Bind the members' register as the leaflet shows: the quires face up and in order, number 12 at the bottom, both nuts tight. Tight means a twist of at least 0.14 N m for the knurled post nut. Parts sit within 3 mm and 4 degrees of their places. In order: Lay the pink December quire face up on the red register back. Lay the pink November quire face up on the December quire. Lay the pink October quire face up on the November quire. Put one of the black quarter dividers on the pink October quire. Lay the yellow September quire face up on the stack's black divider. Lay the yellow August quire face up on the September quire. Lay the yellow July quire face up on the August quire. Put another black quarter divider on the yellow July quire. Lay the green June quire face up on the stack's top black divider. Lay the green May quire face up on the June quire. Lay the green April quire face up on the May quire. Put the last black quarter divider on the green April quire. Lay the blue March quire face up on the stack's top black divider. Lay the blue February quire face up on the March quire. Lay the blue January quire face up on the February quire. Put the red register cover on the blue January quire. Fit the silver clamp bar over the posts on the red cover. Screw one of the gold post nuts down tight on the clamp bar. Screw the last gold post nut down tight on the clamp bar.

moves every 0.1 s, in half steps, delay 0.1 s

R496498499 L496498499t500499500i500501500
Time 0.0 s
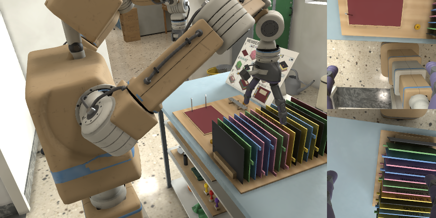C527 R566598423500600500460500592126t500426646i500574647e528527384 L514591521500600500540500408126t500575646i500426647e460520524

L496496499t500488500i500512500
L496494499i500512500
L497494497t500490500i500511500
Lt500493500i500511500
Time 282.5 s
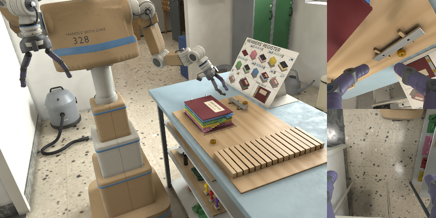C527 R397573465500600500594500534126t500426646i500574647e361503507 L569646565553583480545493589036t500527646i500474647e490613625

L540508502532536527500
L535508503528540529500
L531508505525540529500
L530508503524542528500
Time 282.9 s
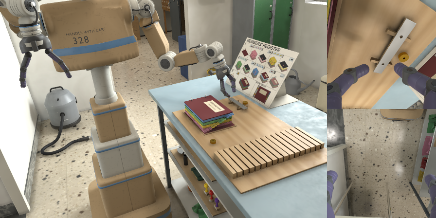C527 R397573465500600500594500534126t500426646i500574647e361503507 L577649565530595488570487570036t500527646i500474647e499611604

L528510505521542528500
L526512505518540525500
L524516503515538522500
L521520504509530517500
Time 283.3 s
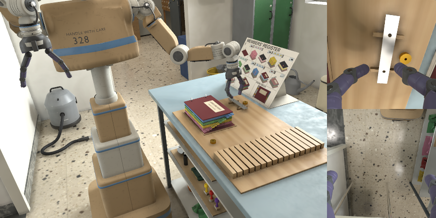C527 R397573465500600500594500534126t500426646i500574647e361503507 L583653566508600497590494544036t500527646i500474647e515601596

L517522505505520513500
L506512505503510506500
L499502504
hold
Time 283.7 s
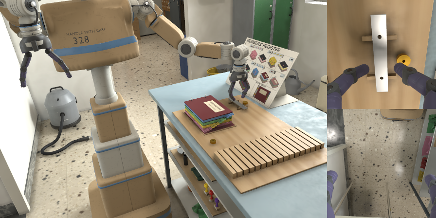C527 R397573465500600500594500534126t500426646i500574647e360503507 L586657567500600500595500532036t500527646i500474647e526592596

L496496502
hold
hold
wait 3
L492514506
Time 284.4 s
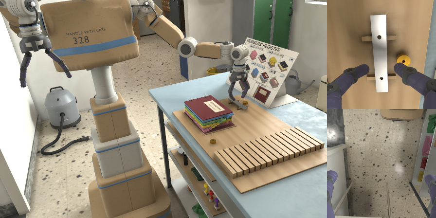C527 R397573465500600500594500534126t500426646i500574647e361503507 L586657567500600500595500532036t500527646i500474647e526593596

L489532512
L490534510
L495526506
L496514502
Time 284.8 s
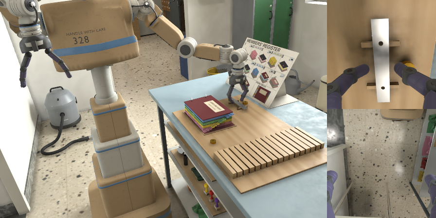C527 R397573465500600500594500534126t500426646i500574647e361503507 L585663568500600500595500532036t500527646i500474647e525593597

hold
hold
hold
hold
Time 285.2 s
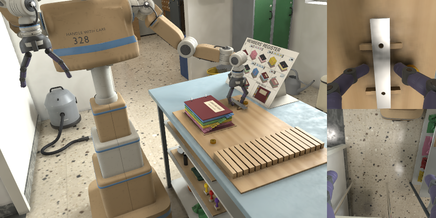C527 R397573465500600500594500534126t500426646i500574647e361503507 L585665568500600500595500532036t500526646i500474647e526593597

Lt500496500i500505500
hold
Lt500496500i500505500
Lt500496500i500505500
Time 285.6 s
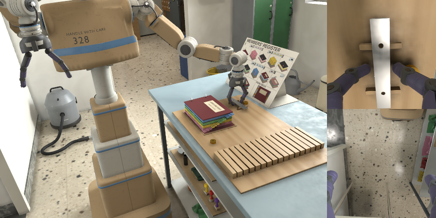C527 R397573465500600500594500534126t500426646i500574647e361503507 L585665568500600500595500532030t500523646i500477647e526593597

Lt500496500i500505500
Lt500496500i500505500
Lt500501500i500502500
Lt500495499i500509497
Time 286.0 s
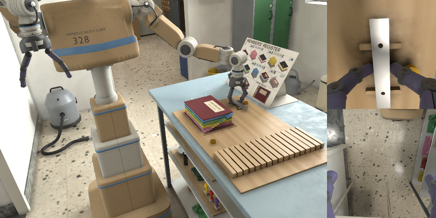C527 R397573465500600500594500534126t500426646i500574647e361503507 L585665568500600500595500532022t500520646i500482647e526593597

Lt500489496i500517493
Lt500483493i500523489
hold
Lt500484494i500523490
hold
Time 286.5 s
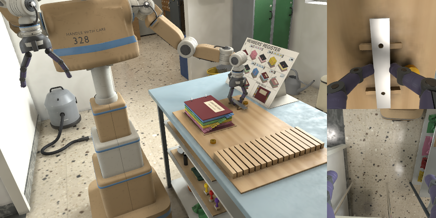C527 R397573465500600500594500534126t500426646i500574647e361503507 L585665568500600500595500532018t500518645i500484646e526593597

hold
hold
Le514486502
Le526474508
Le531468507
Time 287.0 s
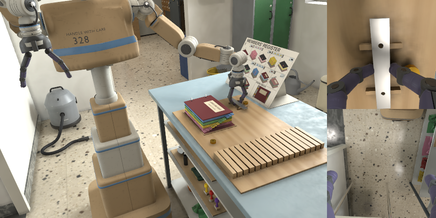C527 R397573465500600500594500534126t500426646i500574647e361503507 L585665568500600501595499532018t500518645i500484646e526592598

Le533464503
L496494502e531460499
Le530456495
Le528456491
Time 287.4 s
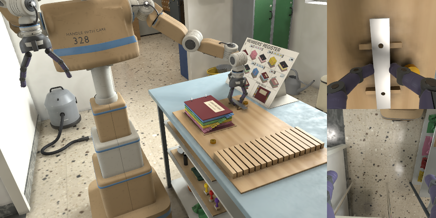C527 R397573465500600500594500534126t500426646i500574647e361503507 L585665568501600501595499532018t500518645i500484646e533586599

Le525456485
Le519456480
L496490502e515460478
L493478502497502500500e511474491
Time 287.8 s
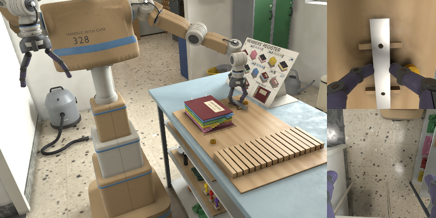C527 R397573465500600500594500534126t500426646i500574647e360503507 L585665568500600500595500532018t500518645i500484646e538577597

L492462500494508500500
L480446498490524499500
L469442501484536499500
L468456505489532500500
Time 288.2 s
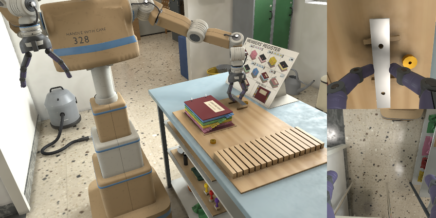C527 R397573465500600500594500534126t500426646i500574647e360503506 L583658567501600495598500521018t500518646i500484646e539575600

L482470502491522497500
L494474492491516495500e513478521
L482484499494516500500e522458529
L472490509496516504500e518464531
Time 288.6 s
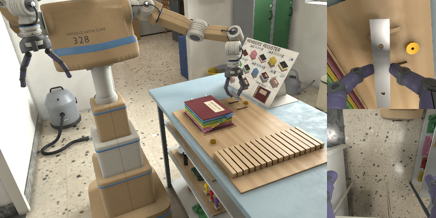C527 R397573465500600500594500534126t500426646i500574647e360503506 L581652566503599489600498505018t500518646i500484646e540576608

L472490509494516503500e509482528
L480484503494516500500e505488521
L475480501494522497500e505486524
L453470500493538493500e509470546
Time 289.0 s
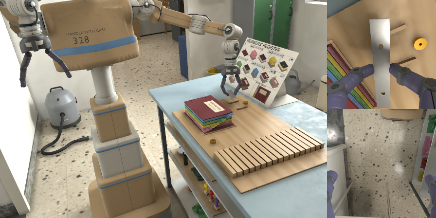C527 R397573465500600500594500534126t500426646i500574647e361503507 L576650567500599485600498490018t500518646i500484646e543569617

L431462498491552492500e509458555
L416462498496558493500e507462539
L414464496498558493500e505468524
L415468494503556491500e507470504
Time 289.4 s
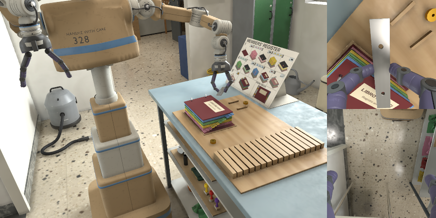C527 R396573465500600500594500534126t500426646i500574647e360503507 L562644566500598482590492458018t500518646i500484646e544562626

L416470496507558493500e507482487
L416474496512560493500e505502469
L421482497515562492500e504510455
L426490497515560495500e507498443
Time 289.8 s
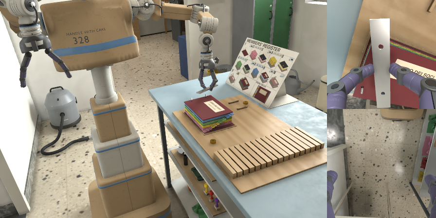C527 R397573465500600500594500534126t500426646i500574647e361503507 L545639565500599489564492424018t500518646i500484646e546558625

L438502502517554497500e507490440
L458516507513540498500e504492457
L475526512507524498500e501500476
L488518510503510500500
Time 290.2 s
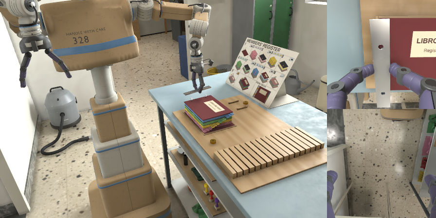C527 R397573465500600500594500534126t500426646i500574647e361503506 L534641566500600499535499406018t500518646i500484646e547556615

hold
hold
L496496502500500500500
L497498500
L503500491499500504500
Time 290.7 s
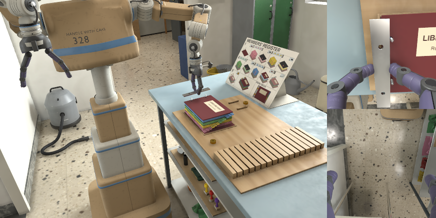C527 R397573465500600500594500534126t500426646i500574647e361503507 L533643567500600500532500405018t500518646i500484646e547557614

L508502486497500506500
L508506483497500506500
L507508484497500503500e500502486
L503506491e500500489
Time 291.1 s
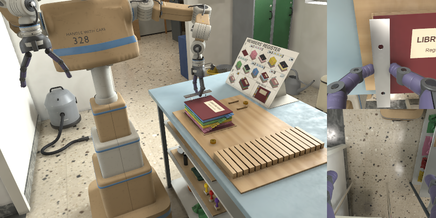C527 R397573465500600500594500534126t500426646i500574647e361503507 L535645563496600498532500405018t500518646i500484646e547557613

L500504497e500500494
L497506503
L496506502
L496504502
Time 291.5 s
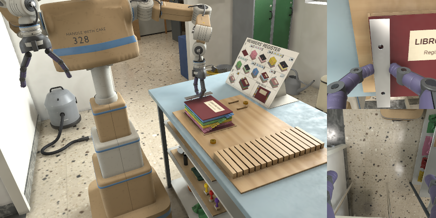C527 R397573465500600500594500534126t500426646i500574647e361503506 L535647563496600498532499405018t500518646i500484646e547557612

L499502501
L499500501
hold
hold
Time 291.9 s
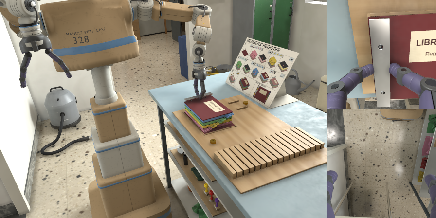C527 R397573465500600500594500534126t500426646i500574647e361503506 L536648563496600498532499405018t500518646i500484646e547558612

L497498503
L497502503
L496504502t500484493i500522491
L496506502
hold
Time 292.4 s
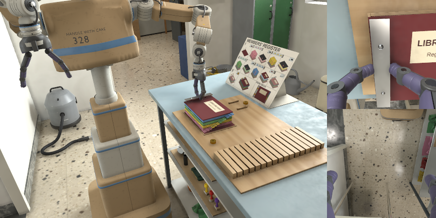C527 R397573465500600500594500534126t500426646i500574647e361503506 L535649563496600498532499405018t500518645i500483646e546558612

hold
hold
hold
Lt500488495i500518493
Lt500496499i500506498
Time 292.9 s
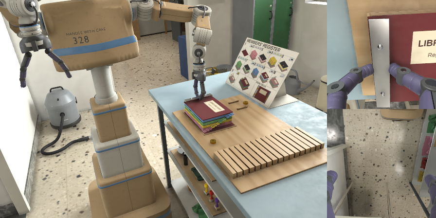C527 R397573465500600500594500534126t500426646i500574647e361503506 L535649563496600498532499405018t500518645i500483646e546559612

L499494501t500501500i500499500
L499490501t500503500i500497500
L497474500t500505500i500495500
L496458502t500507500i500493499
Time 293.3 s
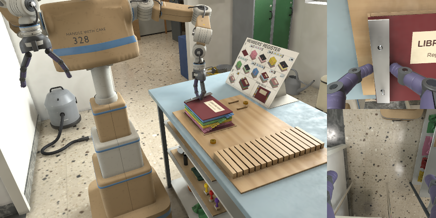C527 R397573465500600500594500534126t500426646i500574647e361503506 L536648563496600498532499405024t500520645i500480647e547558612

L496452502t500504501i500495500
L496458502e504478498
L499474501
L499488501
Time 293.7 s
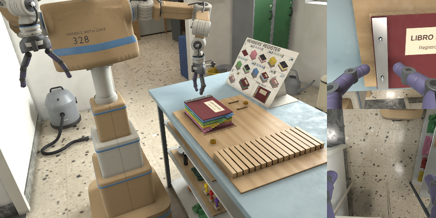C527 R397573465500600500594500534126t500426646i500574647e361503506 L535640563496600497532499405034t500525646i500475647e547555613

hold
hold
hold
B505500500
B513500500
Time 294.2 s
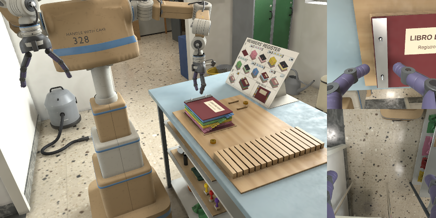C527 R397573465500600500594500534126t500426646i500574647e361503507 L535640563496600498532499405034t500525646i500475647e547554613

B522499500
B530499500
B535499500
B536499500
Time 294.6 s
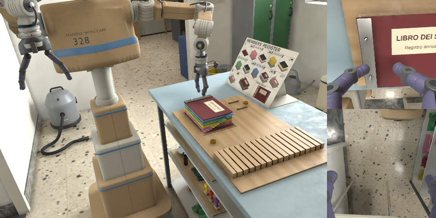C527 R399573457500600500594500534126t500426646i500574647e364503498 L538640555496600498532499405034t500525646i500475647e550554604

B536499500
B532499500
B525500500
B517500500
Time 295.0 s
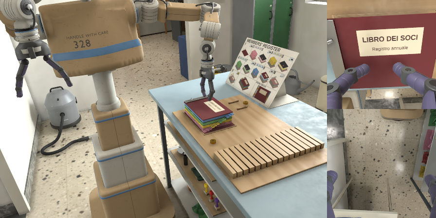C527 R404573443500600500594500534126t500426646i500574647e368503485 L543640541496600498532499405034t500525646i500475647e555554591

hold
hold
hold
hold
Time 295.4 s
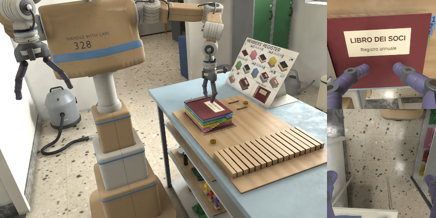C527 R405573439500600500594500534126t500426646i500574647e369502480 L544640537496600498532499405034t500525646i500475647e556553588

hold
hold
hold
hold
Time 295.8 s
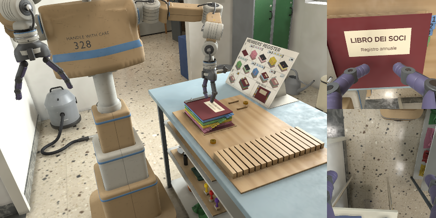C527 R405573439500600500594500534126t500426646i500574647e370503480 L544640537496600498532499405034t500525646i500475647e556554587

hold
L510492515499482501500t500501500
L526490530497460503500
L535494541495436506500
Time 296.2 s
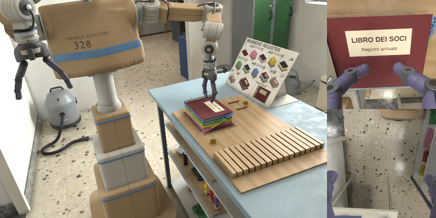C527 R405573439500600500594500534126t500426646i500574647e369503481 L545639538496600497536499407034t500525646i500475647e556553589

L541500544493418507500
L547502544495406511500
L551506545495396514500
L552508544496394516500
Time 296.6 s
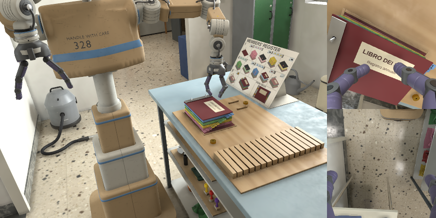C527 R405573439500600500594500534126t500426646i500574647e369503481 L554640546494599491580500440035t500526646i500475647e555548601

L552510544499396516500
L555512543501396517500
L557514542502396518500
L558514541505392518500
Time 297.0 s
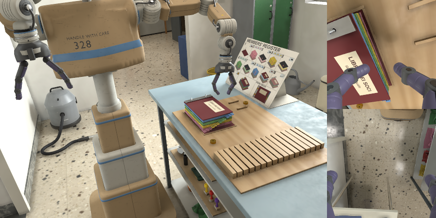C527 R405573439500600500594500534126t500426646i500574647e369503480 L567643556491598483597513523035t500526646i500475647e554543609

L555514538508392518500
L552514532509394517500
L548514528512394517500
L543514524513396515500
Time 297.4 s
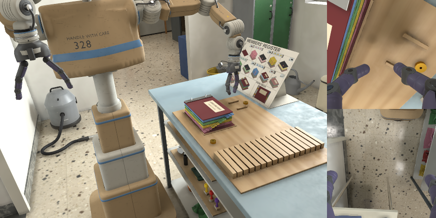C527 R405573439500600500594500534126t500426646i500574647e369503480 L578646563491598482558520579035t500526646i500475647e554544609

L542514520515396511500
L539514517516394509500
L534512513517394508500
L530514509517394505500
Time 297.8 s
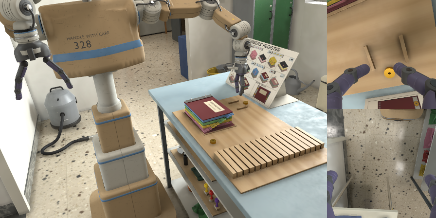C527 R405573439500600500594500534126t500426646i500574647e369503480 L588650567494599486485513598035t500526646i500475647e555549604

L526514505517398502500e504526455
L520514502514404500500
L518514501513414498500
L513522504511434497500
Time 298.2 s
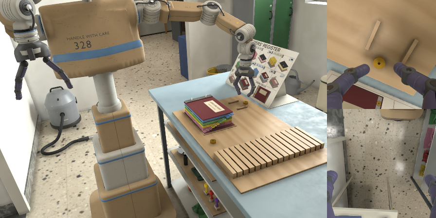C527 R405573439500600500594500534126t500426646i500574647e369503481 L594654568498600495421501562035t500526646i500475647e556554596

L510524501507454496500
L504514501503476497500
hold
hold
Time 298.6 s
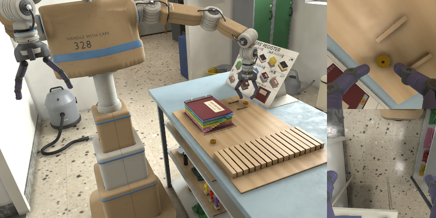C527 R405573439500600500594500534126t500426646i500574647e369503481 L597658568500600500404500530035t500526646i500475647e555560589

hold
L493514504
L492530506
L493532504
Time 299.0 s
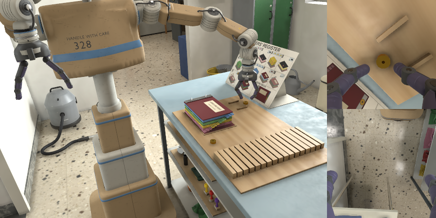C527 R405573439500600500594500534126t500426646i500574647e369503481 L597660569500600500404500529035t500526646i500475647e555561589

L494524503
hold
L496500502
hold
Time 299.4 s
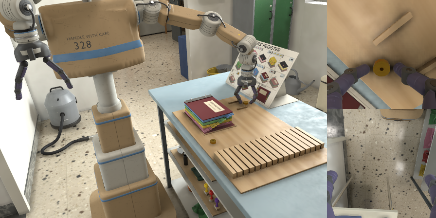C527 R405573439500600500594500534126t500426646i500574647e369503481 L597666569500600500404500530035t500526646i500475647e554565586

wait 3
L494496500
L493496499
hold
hold
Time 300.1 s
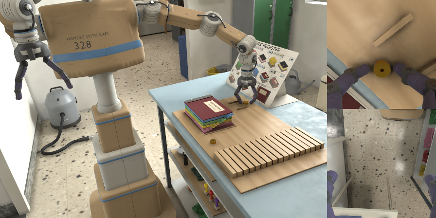C527 R405573439500600500594500534126t500426646i500574647e369503481 L597666569500600500404500530035t500526646i500475647e554565586

L494496503
hold
Lt500494500i500505500
hold
Lt500494500i500505500
Lt500494500i500506500
